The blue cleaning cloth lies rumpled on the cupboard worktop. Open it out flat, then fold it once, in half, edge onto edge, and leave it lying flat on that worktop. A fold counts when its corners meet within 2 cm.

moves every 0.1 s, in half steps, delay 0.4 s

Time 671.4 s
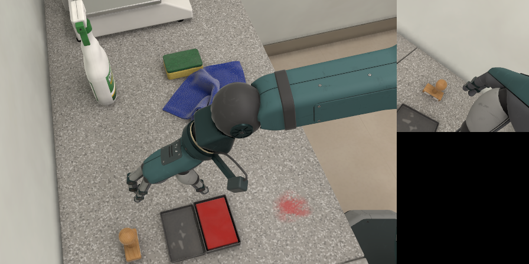C556 R478665333500600499400500493096t515488623i521606624m504606625e594605346

hold
Rt507504501i500503499m500501500
Rt537527501i501509496m500509499
Rt558557487i503525486m500522495
Rt549581466i505530479m500538482
Rt509587453i504527478m500535479
Rt486561464i503516485m500519487
Rt480532480i501506494m500507494
Rt488510495i499500500m500499501
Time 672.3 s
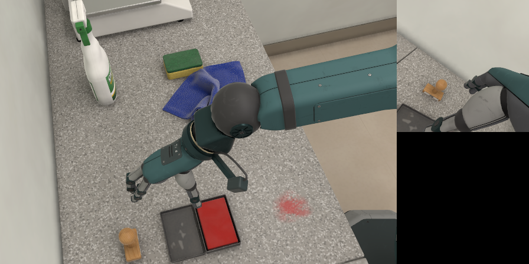C556 R478665333500600499400500493082t565526619i523622617m504623622e594605346

Rt495494505i493474520m500478514
Rt493479512i491441528m500425515
Rt483465511i493421520m502401479
Rt471457501i497439506m502426456
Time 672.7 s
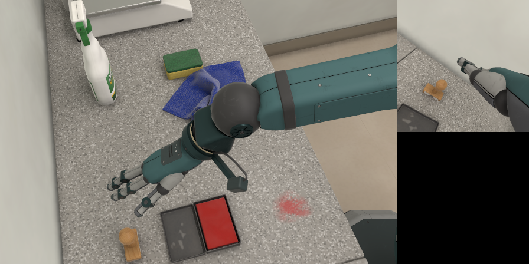C556 R478665333500600499400500493030t562601576i526641601m504650605e594605346

Rt473464495m503469459
Rt482477494i500489498m501494483
Rt490489496m500498493
Rt495497497i500497499m500500496
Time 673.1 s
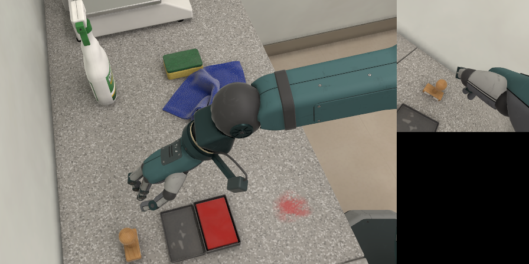C556 R478666333500600499400500493000t546576588i516573629m504557606e594605346

R512506521500504500500t497498498i501494498
R531514555500510500500
R545520582500514500500
R550522589500516500500i500499500
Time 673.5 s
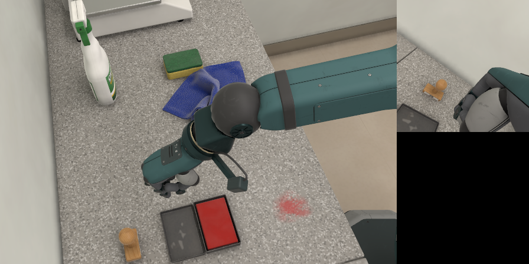C556 R478665333500600499400500493000t523546581i516553626m506543576e594605346

R549524591500518500500
R549522591500518500500
R549522591501518498500
R549524591501518498500
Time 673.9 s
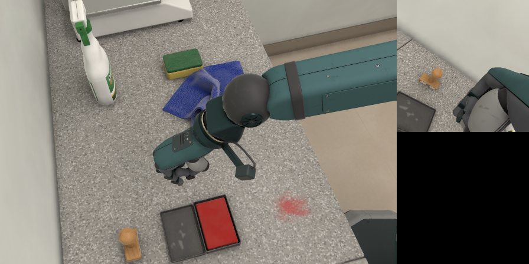C556 R483668342500600499400500498000t521545580i517548624m506544575e599603349

R548524592501518498500
R550522593500520500500
R548522592502520501500
R550524593500520500500
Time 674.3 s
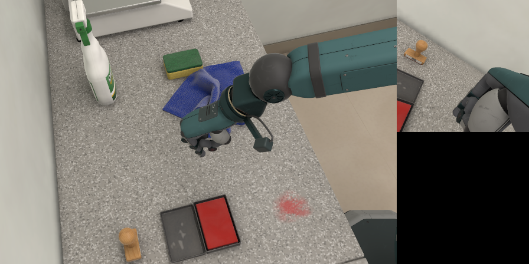C556 R494674362500600499401500513000t521545580i517548625m506544575e610599353

R550524593501520498500
R550524593501522498500
R550524593501522498500
R550522593502522501500
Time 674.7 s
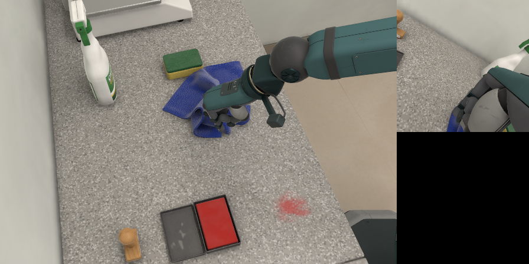C556 R504678380499600499404500527000t521545580i517548625m506544575e615598355

R538518572502516501500
R520508536
R507502512501502498500
hold
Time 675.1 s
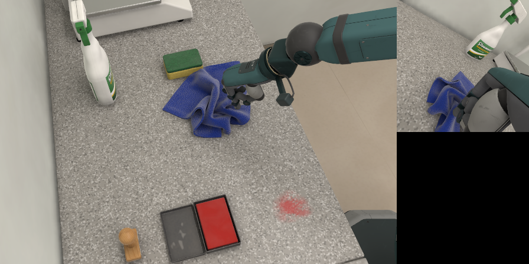C556 R513683396500600499408500540000t521545580i517548625m506544575e617598356

hold
R499512502
R497532501
R498546499
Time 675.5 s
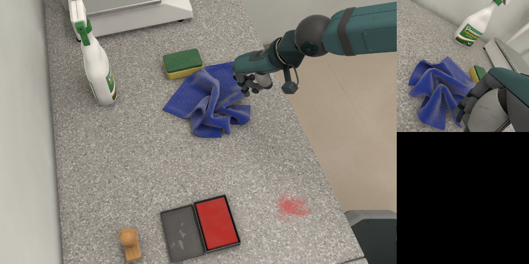C556 R518685405500600500411500546000t521545580i517548625m506544575e617598357

R498550499
R500550500
R497550501
R509536491
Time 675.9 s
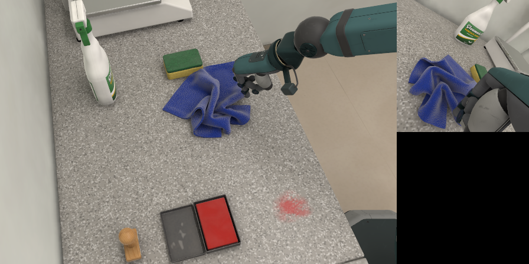C556 R518689405500600500411500546000t521545580i517548625m506544575e615598359

R527518476500498500500
R544504464500496500500
R547504458500496500500
R545504457498496499500
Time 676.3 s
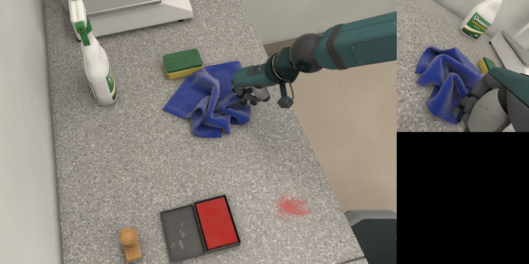C556 R517698405500600500411500546000t521545580i517548625m506544575e611599361

R544504455499494497500
R542504456499494497500
R541504453498494499500
R529504463498496499500
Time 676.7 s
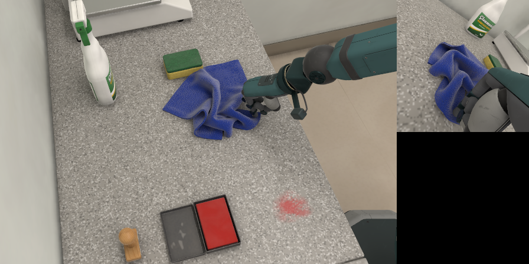C556 R525700398499600500410499544000t521545580i517548625m506544575e620597356

R516504481
hold
R502504496
hold
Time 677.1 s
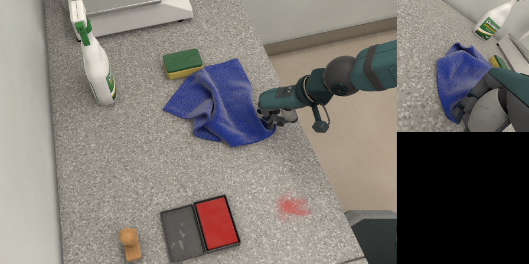C556 R534700389499600500409499541000t521545580i517548625m506544575e628596352

R514504498i500501500
R535504497500502500500
R539504497500504500500
hold
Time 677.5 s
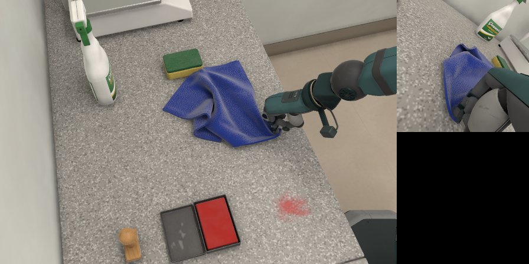C556 R535700388500600500408500540000t521545580i517548625m506544575e628596351

R506504501
Ri499503501
hold
R502482501
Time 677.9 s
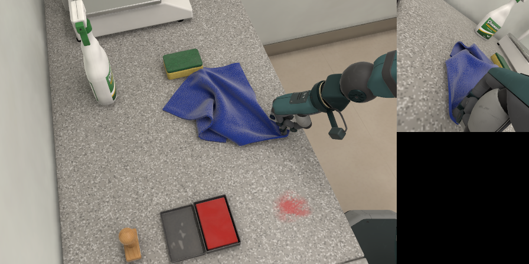C556 R540700388499600500409499542000t521544580i518546624m506544575e633596349

R500448500i499503501
R485426499500496500500
R460428496500494500500i500499500
R429450495500490500500
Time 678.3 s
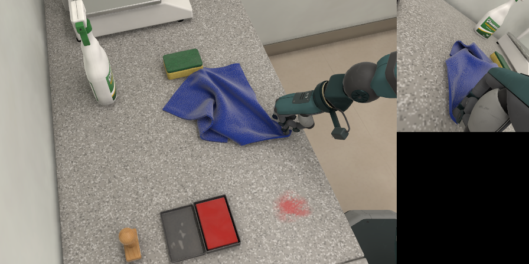C556 R540700388499600500409500542000t521544580i517547624m506544575e634596349

R409474491500488500500
R399488489500488500500
R395494487500490500500
R395494487500490500500
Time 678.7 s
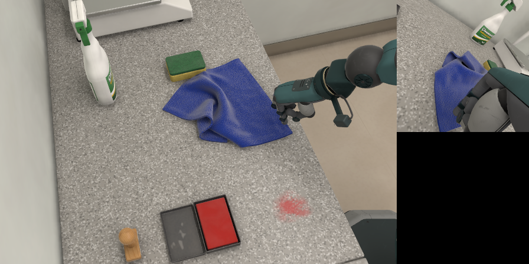C556 R535686387500600500408500539000t521544580i517548625m506544575e635596349

R395494487499490502500
R420496490
R461498494
hold
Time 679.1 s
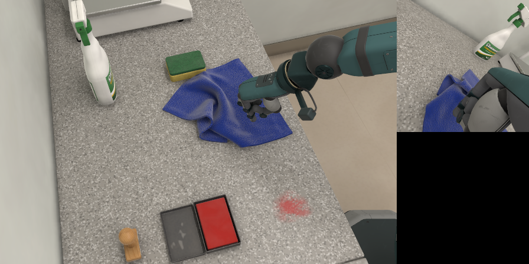C556 R515684385501600500405501532000t521544580i517548624m506544575e618597354

hold
R501506498
R498530499
R494554499
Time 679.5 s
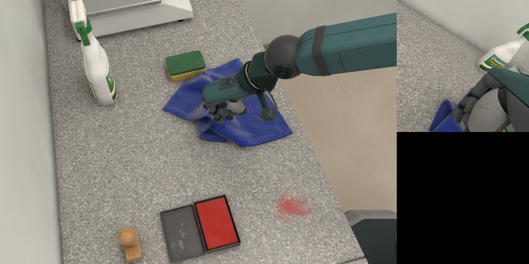C556 R501683384501600500404501528000t521544580i517548624m506544575e610599356

R493564501
R497560501
R500550500
R497542496500498500500
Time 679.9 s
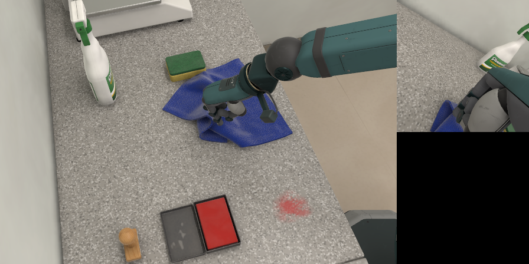C556 R501687384500600500404500528000t521544580i517548624m506544575e607600357

R486526478500494500500
R475510459500490500500
R469506449500488500500i500502501
R463504449500488500500
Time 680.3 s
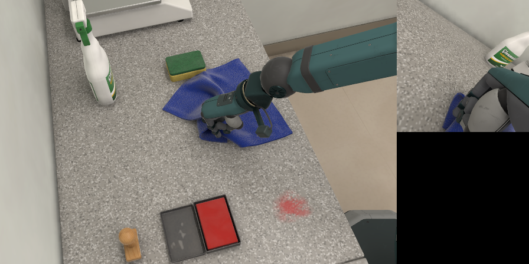C556 R500697384500600500404500528000t521544580i517548624m506544575e603602358

R459504451500488500500
R454504453500490500500i499504501
R452504457500490500500i499505501
R455504460500492500500
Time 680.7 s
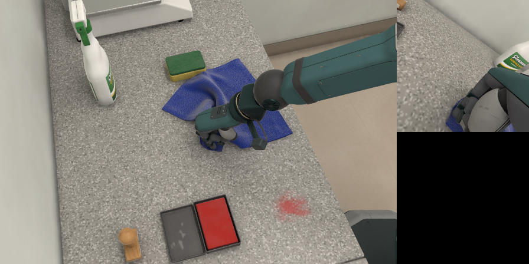C556 R495700376500600500402500522000t521544580i518545624m506544575e598604357

R468504474i499505502
hold
R497504496500500500500
Ri499507502
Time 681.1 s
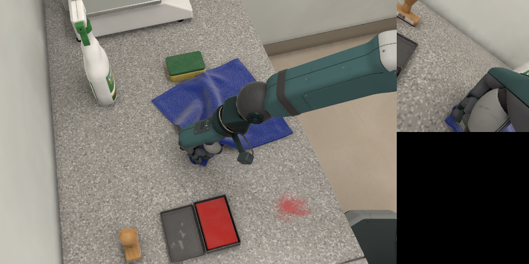C556 R486700368500600500401500514000t521544580i518545624m506544575e592607355

R499502497
R493490497
R487472494500498500500i499504502
R491444496
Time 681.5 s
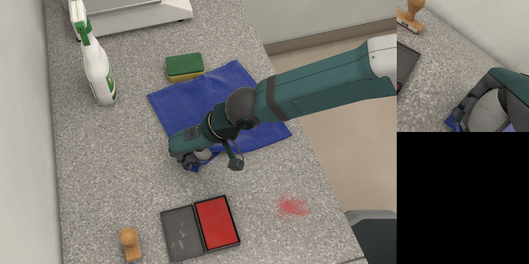C556 R483700365499600500401499513000t521544580i518546624m506544575e591607355

R496426498500500500500i500497499
R500444500
Ri500499500
hold
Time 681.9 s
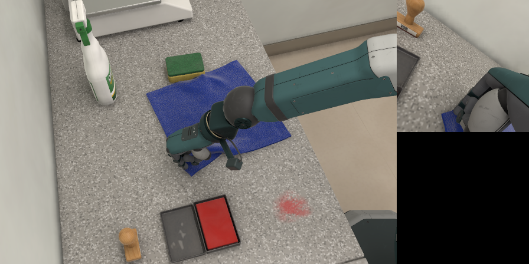C556 R482696364500600500401500512000t521544580i516552626m506544575e592607355

hold
hold
hold
hold
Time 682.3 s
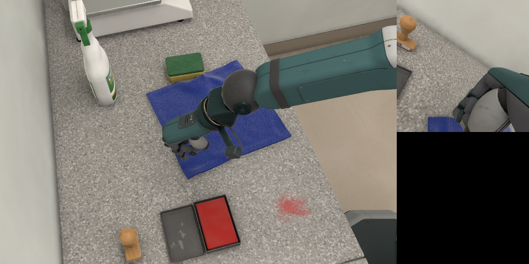C556 R482687364500600500401500512000t521544580i517548624m506544575e594606354

Rt500500502i500503501
Rt500499515i499517504m499501511
Rt497483537i500536504m499509531
Rt495455541i502545500m498537546
Rt495449526i504538496m499559536
Rt498462507i503522496m499551517
Rt499481498i503513497m500527503
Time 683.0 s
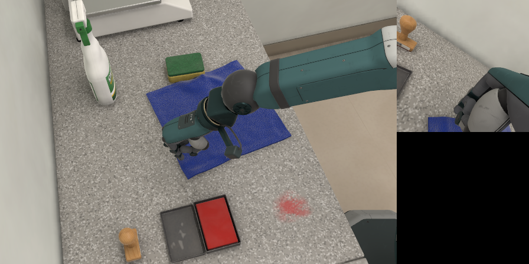C556 R482687364500600500401500512000t520542598i516566629m505544589e594606354

Rm500510500
hold
hold
R532500516496510503500t500510501i500490500m500489499
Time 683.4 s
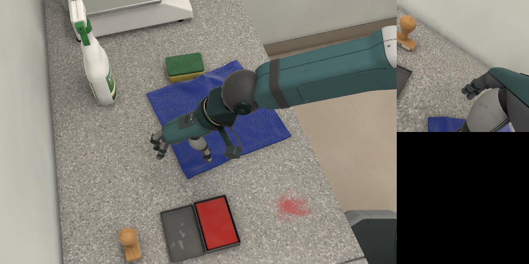C556 R482687364500600500401500512096t515491624i520602625m504603625e594606354

R564498529491518505500t500511501i500488500
R583496536490524506500t500514501i500488500m500489500
R581498535490524506500t500512500i500489500m500487500
R578500536490524506500t500512500i500487500m500488500
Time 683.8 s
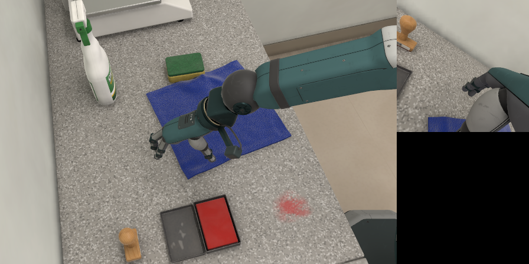C556 R483688365499600499401499515096t515491624i521602626m504603626e595605354

R580498537490524506500t500511500i500488500m500488500
R580498537490526506500t500511500i500489500m500488500
R580500537488526505500t500510500i500495500m500490500
R580500537490526506500t500502500i500496500m500495500
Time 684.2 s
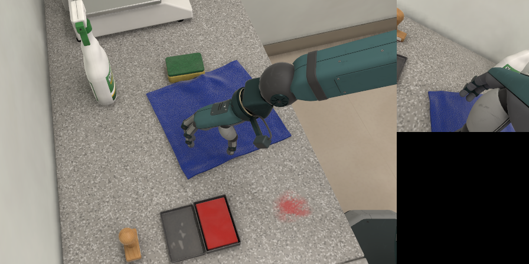C556 R500687372493599493405496531062t515508625i521584626m504586625e610599354

R582500538490528506500t500503500m500497500
R582498538490528506500i500497500m500499500
R580498537490528506500t500508499i500494499m500497500
R582500538490530506500t500503500i500498500m500499500
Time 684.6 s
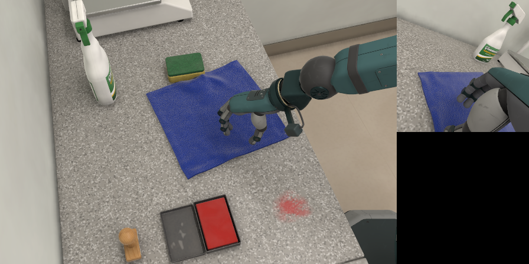C556 R516687379486598487413494549041t515518625i521574625m504574625e625596352

R576498535492528507500t500499500i500502500m500501500
R549500524496518505500t500498500m500501500
R521500512
hold
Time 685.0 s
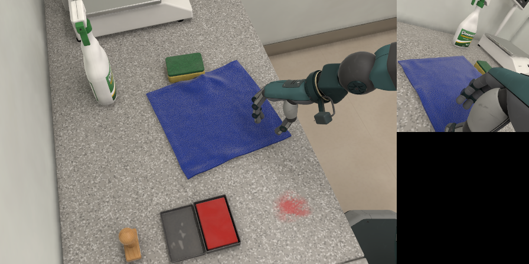C556 R530687384479596484424494564033t515523624i521570625m504572625e635596348

hold
hold
hold
hold
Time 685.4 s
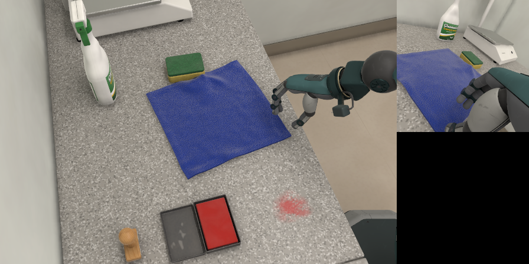C556 R538687388474595484431493572037t515521624i521573625m504573625e644597344

R499498502
hold
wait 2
R500518500
R501536498
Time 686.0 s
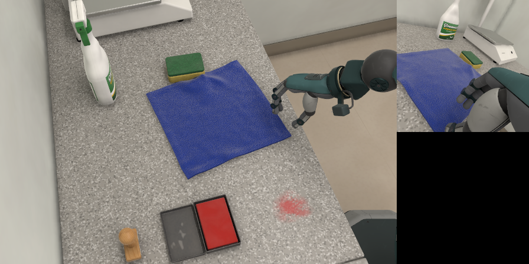C556 R538686389474595484431493572037t515521624i521573625m504573625e644597344

R501546498
R501544498
R503544499
R503542499
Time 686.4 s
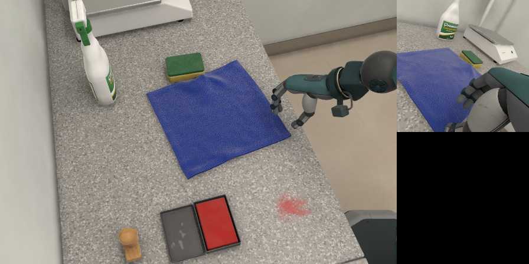C556 R538689388474595484431493572037t515521624i521573625m504573625e643597344

R500528500
R500510500
hold
hold
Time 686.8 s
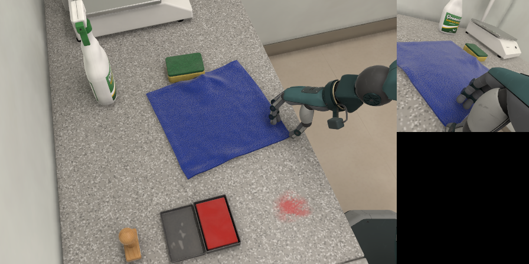C556 R539699388474595484431494572037t515521624i521573625m504573625e636596348

Rt500512500i500488500m500490501
hold
Rt500512500i500488500m500489500
Rt500502499i500498499m499499500
Rt500507498i500495498m499498499
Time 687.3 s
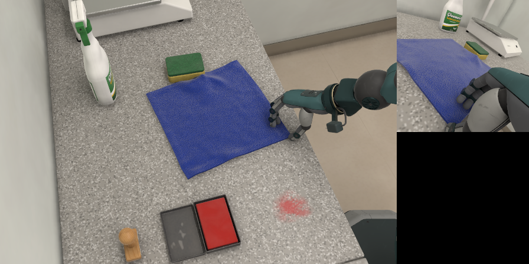C556 R539699388474595484431493572036t515521624i521572625m505572625e635596348

Rt501511496i499492497m500496499
R494490508497500496500t501511497
R481462524499500493500
R469436536500500491500
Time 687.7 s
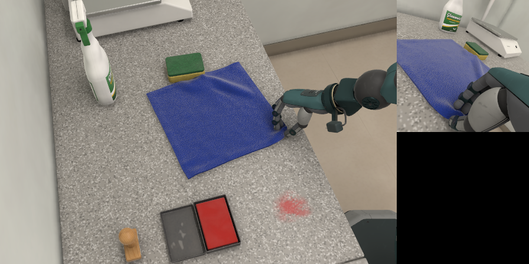C556 R538699388474595485431493572013t515533624i521560625m504563624e635596348

R466424542498502490500i500495499
R468424547497504492500t501507498m500499500
R469428554497508496500
R471430559497514501500i500494498m500498500
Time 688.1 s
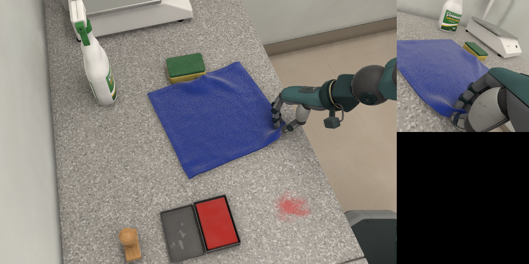C556 R536695391477596484431495572004t516539622i520557624m505559624e635596348

R474434567496520505500t501508498
R475448575494524508500
R474472581494524508500t501508497
R478490567497518505500t501508497i499493498m500498499
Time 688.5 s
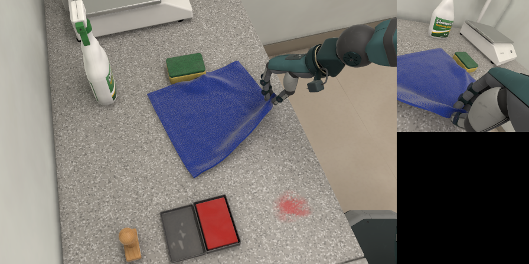C556 R530679401480597483434500575003t516539623i521556624m505558624e632596350

R489500537
R499500511t501507498i500494498
Rm500499500
Rt501506498
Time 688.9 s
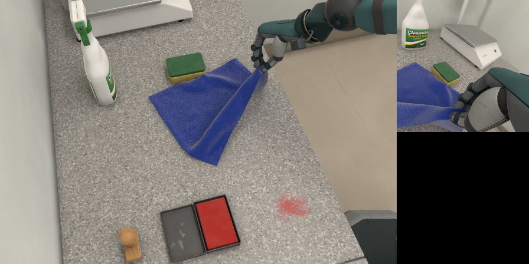C556 R524670416473595483447501585002t515540623i521556624m505558624e625596355

hold
Ri499495499
Rt501505499
R501500498500500500500
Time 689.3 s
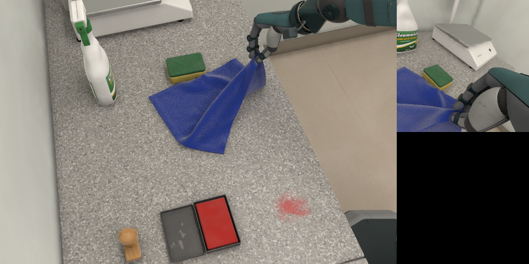C556 R523670419473595483448500585002t515539623i521556625m505557624e624597356

Rt501505499
Rt501504499i500496499m500499500
Rt501502499i500497499
R498504504t500501500i500498500m500500501
R494524526500504500500t500501500
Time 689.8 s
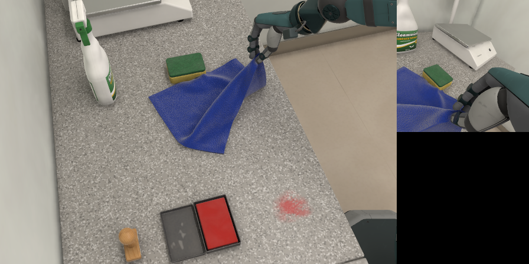C556 R523670419472595483448500585003t515539624i521556625m505557624e624596355

R488546548501506498500t501500500i500499499
R483560558501506498500t500501500
R481562557
R481564553503502499500i500499500
R479568548
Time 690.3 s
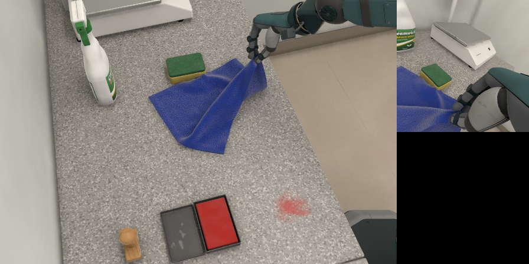C556 R522674422472595484449500586004t515538624i521555626m505558625e623597357

R481564540501500498500
R486554529501500498500t500501500
R494532517
hold
